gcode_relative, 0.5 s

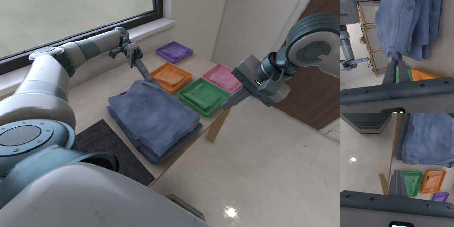R 490 46 200, 7 33 -94, 20 92 34, 0. L 542 421 120, -28 -84 -47, 15 45 -88, 8. Base. Head 32 52. Camera 120 42 562, 53 32 -79, 52 -85 0

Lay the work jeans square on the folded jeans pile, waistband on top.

T2 G91 G1 X5.7 Y5.0 Z-19.3 A-0.7 B0.2 C0.5 S4.4
